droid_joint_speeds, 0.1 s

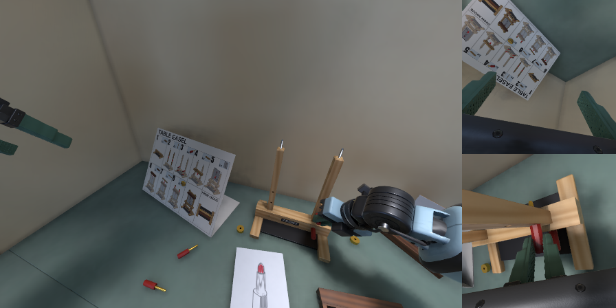R joints 85 62 -60 118 -123 68 79, 548 -276 107, 51 17 -84, -32 -87 -37, 13. L joints 108 64 -29 115 86 -107 44, 485 362 406, 57 -14 -81, 4 99 -15, 110. Torso joints 361. Base. Camera 220 0 546, 86 0 -52, 0 -100 0

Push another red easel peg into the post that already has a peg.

[0.00, 0.00, 0.00, 0.01, -0.01, 0.01, 0.04, 0.73, 0.00, 0.01, 0.01, 0.01, 0.01, 0.00, 0.00, 0.36, 0.000, 0.000, 0.000, 0.00]
